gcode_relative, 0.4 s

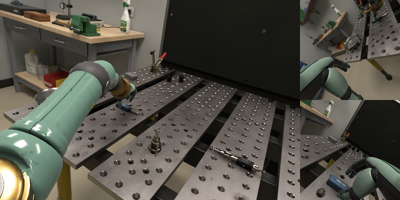R 614 -380 37, 37 -2 -93, 66 -70 27, 37, tips 13 12 105, 20 61 105, 5 63 105. L 324 -57 124, 0 0 -100, -100 0 0, 81, tips 13 10 103, 18 -89 104, 3 -89 105. Camera -74 -289 395, 87 -23 -44, -20 -97 13

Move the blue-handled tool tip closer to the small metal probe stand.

T1 G91 G1 X0.1 Y0.3 Z-12.9 A0.0 B0.0 C0.0 S26.2
T1 M100 (thumb) 0.0 4.1 0.1
T1 M100 (index) 0.0 -4.5 0.4
T1 M100 (middle) 0.0 -3.7 0.4
